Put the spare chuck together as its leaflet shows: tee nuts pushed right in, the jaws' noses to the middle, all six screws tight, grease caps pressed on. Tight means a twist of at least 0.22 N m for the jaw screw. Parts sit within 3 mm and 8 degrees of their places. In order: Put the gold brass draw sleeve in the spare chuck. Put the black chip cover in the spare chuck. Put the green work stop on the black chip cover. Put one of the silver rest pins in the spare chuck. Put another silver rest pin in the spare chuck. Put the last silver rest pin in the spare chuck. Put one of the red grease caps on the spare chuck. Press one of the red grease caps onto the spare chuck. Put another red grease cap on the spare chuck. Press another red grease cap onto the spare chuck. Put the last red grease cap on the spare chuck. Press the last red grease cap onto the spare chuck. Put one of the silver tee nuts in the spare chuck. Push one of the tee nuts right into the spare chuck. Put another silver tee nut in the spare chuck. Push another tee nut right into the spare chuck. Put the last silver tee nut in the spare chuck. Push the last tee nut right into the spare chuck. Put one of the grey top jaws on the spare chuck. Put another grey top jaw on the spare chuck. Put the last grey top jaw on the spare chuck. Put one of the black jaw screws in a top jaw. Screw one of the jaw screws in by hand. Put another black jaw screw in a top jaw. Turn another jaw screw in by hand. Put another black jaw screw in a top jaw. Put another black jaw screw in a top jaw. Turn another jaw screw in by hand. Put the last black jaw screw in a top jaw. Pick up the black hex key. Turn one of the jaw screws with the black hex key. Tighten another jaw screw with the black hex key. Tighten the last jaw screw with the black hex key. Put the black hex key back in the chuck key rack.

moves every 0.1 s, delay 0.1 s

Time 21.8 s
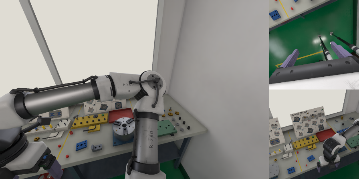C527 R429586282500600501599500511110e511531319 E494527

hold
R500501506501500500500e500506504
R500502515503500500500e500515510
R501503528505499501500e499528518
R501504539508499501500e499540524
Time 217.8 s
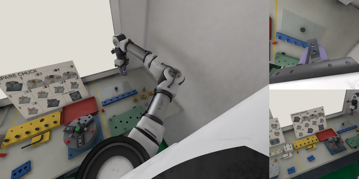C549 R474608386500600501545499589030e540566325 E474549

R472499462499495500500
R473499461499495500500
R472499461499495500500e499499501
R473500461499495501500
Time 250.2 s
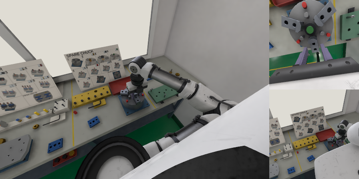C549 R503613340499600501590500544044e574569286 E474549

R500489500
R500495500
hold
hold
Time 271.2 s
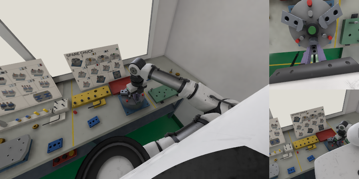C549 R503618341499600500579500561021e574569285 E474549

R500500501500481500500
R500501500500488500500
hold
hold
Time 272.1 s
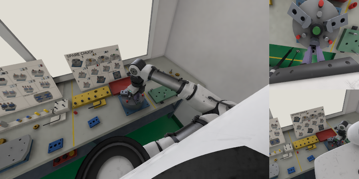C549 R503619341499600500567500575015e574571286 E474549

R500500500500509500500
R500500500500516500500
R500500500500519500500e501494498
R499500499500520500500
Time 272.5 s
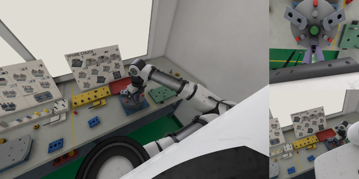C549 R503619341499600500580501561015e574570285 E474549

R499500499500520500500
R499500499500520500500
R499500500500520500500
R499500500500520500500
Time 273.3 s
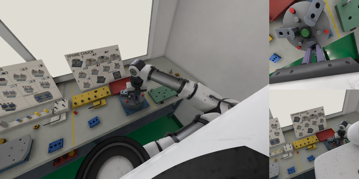C549 R503620341500600501599500511015e574568285 E474549

hold
hold
R500500500500499500515
R500500500500500500506
hold
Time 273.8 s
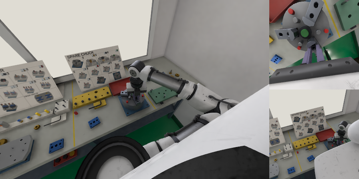C549 R502621341500600501600500510015e574569285 E474549

hold
hold
hold
R500500500500498500500
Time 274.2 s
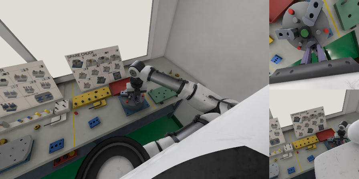C549 R502621341500600501600500510021e574569285 E474549

R500500500500491500500
R501499501500484500500
R501499501500481500500
R501500501500480500500
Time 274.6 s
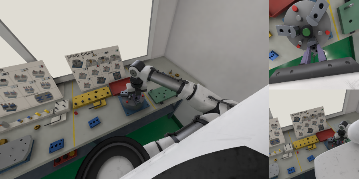C549 R503621341499600501596500529021e574570285 E474549

R501500500500480500500e500501499
R501500500500480500500
R501500500500480500500
R501500501500480500500
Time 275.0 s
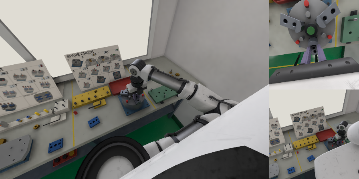C549 R503619341499600501583500555021e574570285 E474549

R501500501500480500500
R501500501500482500500e500501500
R500500500500489500500
R500500500500496500500
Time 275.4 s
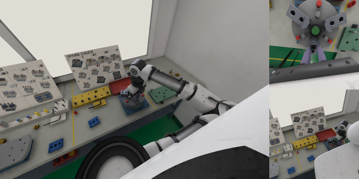C549 R503620341499600500567500574021e574571285 E474549

hold
R500500500500500500479
hold
hold
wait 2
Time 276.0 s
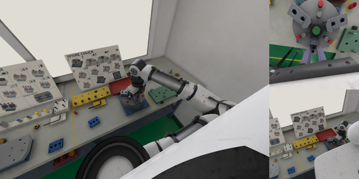C549 R503620341499600500567500574016e574571285 E474549

hold
R500500500500502500500
R500501500500508500500
R499501500500515500500
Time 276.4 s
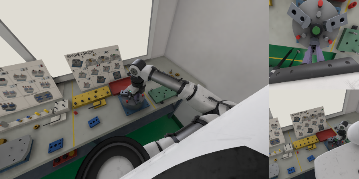C549 R503620341499600500570501571015e574571285 E474549

R499501499500519500500
R499501499500520500500
R499501499500520500500
R499501500500520500500e500494500
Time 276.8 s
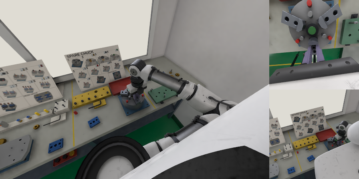C549 R503620341499600501587500548015e574570285 E474549

R499501500500520500500
R499501500500520500500
R499501499500520500500
R498501499500519500515
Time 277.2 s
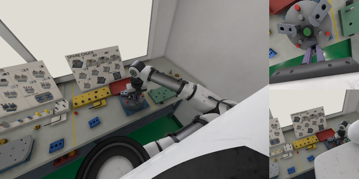C549 R503621341500600501598500518015e574570285 E474549

R499501499500512500506
hold
hold
R500500500499499501500
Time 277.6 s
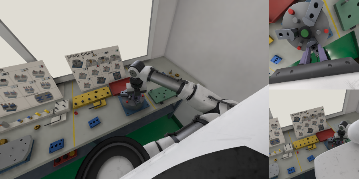C549 R502621341500600501599500510026e574570285 E474549

R500499500500492501500
R501499500500484500500e500499499
R501499500500480499500
R501500501500480500500
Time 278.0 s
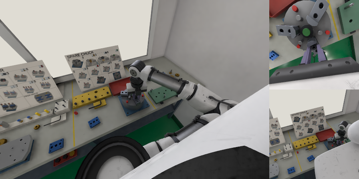C549 R503620341500600501596500529021e574569285 E474549

R501500501500480500500
R501500500500480500500
R501500500500480500500
R501500501500480500500e500501500
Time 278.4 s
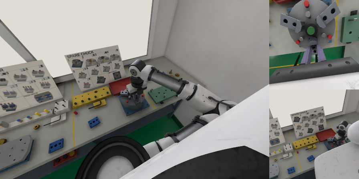C549 R503620341499600501583500555021e574571285 E474549

R501500501500480500500
R501500501500482500500
R501500500500489500500
R500500500500496500500
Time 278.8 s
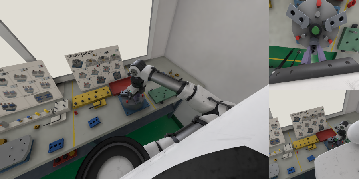C549 R503620341499600500567501574021e574572285 E474549

hold
R500500500500500500479
R500500500
hold
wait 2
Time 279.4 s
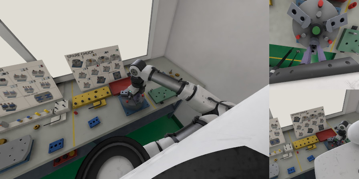C549 R503620341499600500567500574016e574572285 E474549

hold
R500500500500501500500
R500500500500508500500
R499501499500516500500
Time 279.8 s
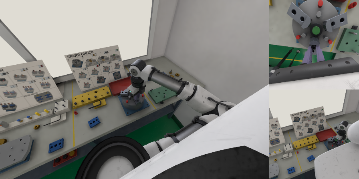C549 R503620341499600500570501571015e574572285 E474549

R499501499500520500500e500494499
R499501499500520500500
R499501500500520500500
R499501500500520500500
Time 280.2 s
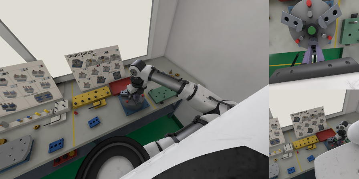C549 R503620341499600501588500548015e574570285 E474549

R499501500500520500500
R499501500500520500500
R499501500500520500500
R499501500500518500515e500495500
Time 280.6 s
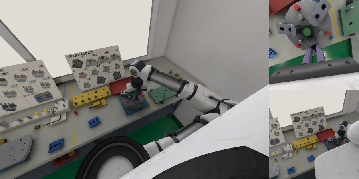C549 R503620341499600501598500520015e574569285 E474549

R499501500500511500506
R499501500500504500500
hold
R500500500
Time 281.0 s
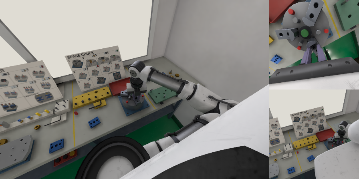C549 R502621341500600501599500510021e574569285 E474549

R500499500500500500500
R500499500500499500500
R501500500500492500500
R501500500500484500500
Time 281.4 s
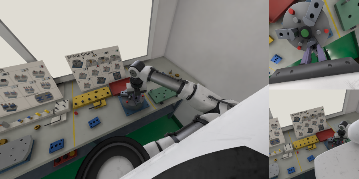C549 R503621341500600501598500518021e574570285 E474549

R501500500500480500500
R500500500500480500500
R501500501500480500500
R501500501500480500500e500500500
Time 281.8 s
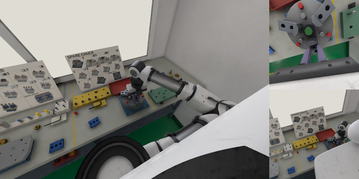C549 R503621341499600501591500542021e574572285 E474549

R501500500500480500500
R501500500500480500500
R501500501500480500500
R501500501500482500500
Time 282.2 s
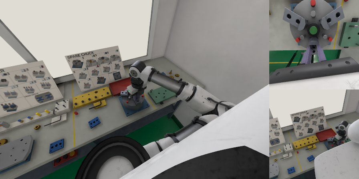C549 R503621341499600500574501567021e574573285 E474549

R500500501500489500500
R500500500500496500500
hold
R500500500500500500479
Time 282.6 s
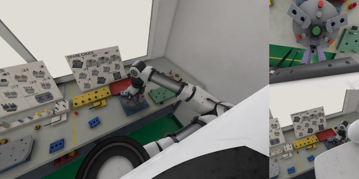C549 R503621341499600500567501574021e574574285 E474549

hold
hold
hold
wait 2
R500500500500501500500
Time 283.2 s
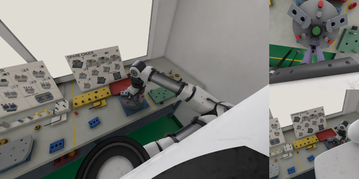C549 R503621341499600500567501574016e574574286 E474549

R500500500500508500500
R500501499500516500500
R499501499500520500500e500494499
R499501499500520500500
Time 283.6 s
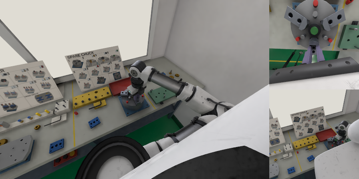C549 R503621341499600501580501560015e574572285 E474549

R499501499500520500500
R499501499500520500500
R499501499500520500500
R499501499499520500500
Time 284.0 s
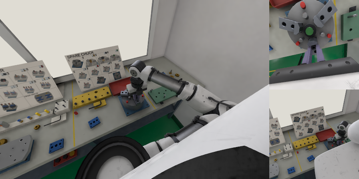C549 R503621341499600501594500535015e574571285 E474549

R499501499499520500500e499494501
R499501499500518500500
R499501499500511500500
hold
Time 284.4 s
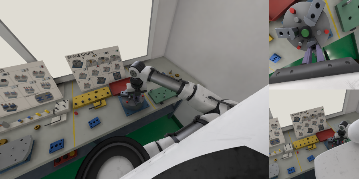C549 R503621341500600501599500511015e574570285 E474549

R499500500499501500500
hold
hold
R500501500500499500515
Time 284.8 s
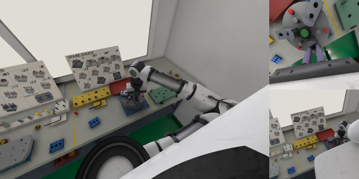C549 R502621341500600500600500510015e574569286 E474549

R500501500500499500506
hold
hold
hold
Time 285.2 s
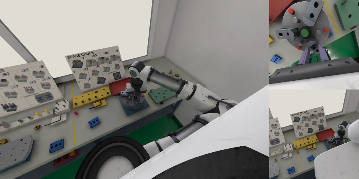C549 R502622341500600501599500511030e574569285 E474549

hold
R500499500500499500500
R500499500500492500500
R501499500500485500500
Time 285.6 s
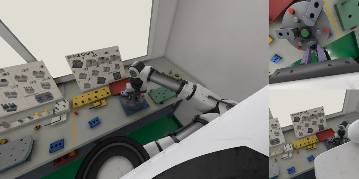C549 R502621341500600500599500515021e574570286 E474549

R501500500500481500500
R501500501500480500500
R501500501500480500500
R501500501500480500500e501501499
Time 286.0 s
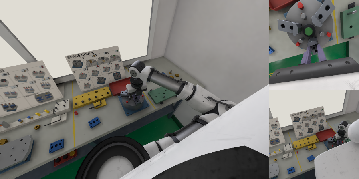C549 R503621341499600500591500542021e574572286 E474549

R501500500500480500500
R501500500500480500500
R501500500500480500500
R501500501500481500500
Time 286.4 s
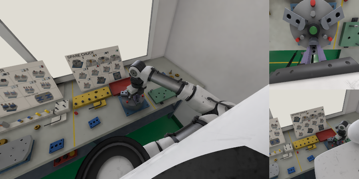C549 R503621341499600500574500567021e574573285 E474549

R500500501500488500500
hold
R500500500
R501500500500501500479
hold
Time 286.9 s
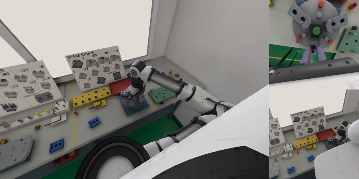C549 R503621341499600500567500574021e574573286 E474549

R500500500
hold
R500500500500501500500
R500500500500508500500
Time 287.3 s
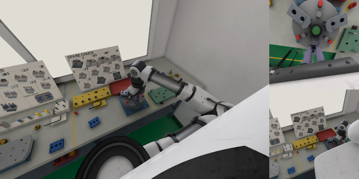C549 R503621341499600500567500574015e574573286 E474549

R499501499500515500500e500495499
R499501499500519500500
R499501499500520500500
R499501499500520500500
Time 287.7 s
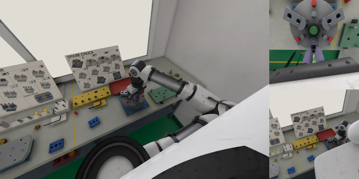C549 R503620341499600501582500558015e574571285 E474549

R498501499500520500500
R498501499500520500500
R499501499500520501500e500495499
R499501499500520501500
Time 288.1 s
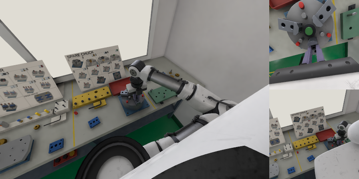C549 R503621341500600501595500531015e574570285 E474549

R499501499500519500514
R499501500500512500506
hold
hold
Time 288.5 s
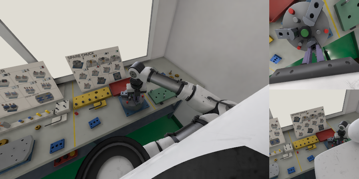C549 R503622341500600501599500510015e574571285 E474549

hold
hold
R500499500500498500500
R500499500500492500500
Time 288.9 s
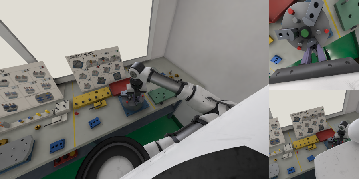C549 R502623341500600501599500511021e574571285 E474549

R501499500500485500500
R501499500500481500500
R501500500500480500500
R501500501500479500500
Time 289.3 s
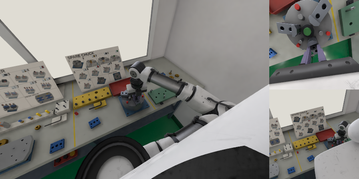C549 R503622341499600501594500535021e574572285 E474549

R501500501500479500500e500500500
R501500501500480500500
R501500501500481500500
R501500501500480500500
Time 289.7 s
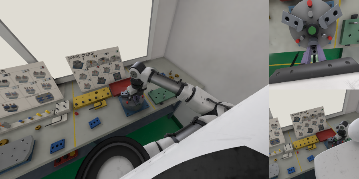C549 R503623341499600501579501561021e574574285 E474549

R501500501500481500500
R500500500500488500500
hold
hold
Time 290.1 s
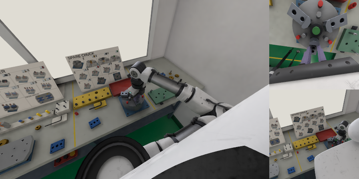C549 R503623341499600500567500575021e574575285 E474549

R500500500500501500479
hold
hold
hold
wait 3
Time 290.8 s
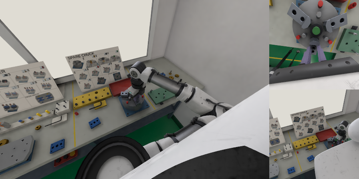C549 R503623341499600500567500574021e574575285 E474549

hold
hold
hold
R500500500500501500500
R500501500500508500500
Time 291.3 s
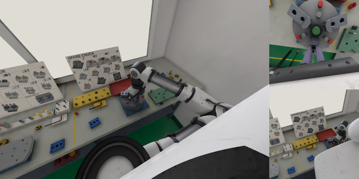C549 R503623341499600500568500574015e574575285 E474549

R499501499500515500500
R499501499500519500500e500495500
R499501499500520500500
R499501499500520500500
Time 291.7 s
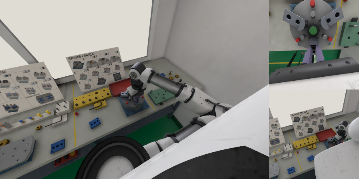C549 R503625341499600501584500555015e574576285 E474549

R499501499499520500500
R499501499499520500500e499496499
R499501499500520500500
R499501499500520500500
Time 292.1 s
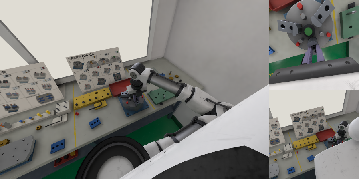C549 R503622341500600501596500528015e574572285 E474549

R499501500500519500514
R499501500500512500506
hold
hold
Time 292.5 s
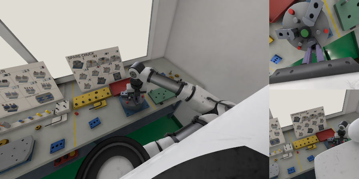C549 R502623341500600501599500510021e574572286 E474549

R500500500500499501500
R500499500500492501500e500498499
R501499500500484500500
R501500501500480500500
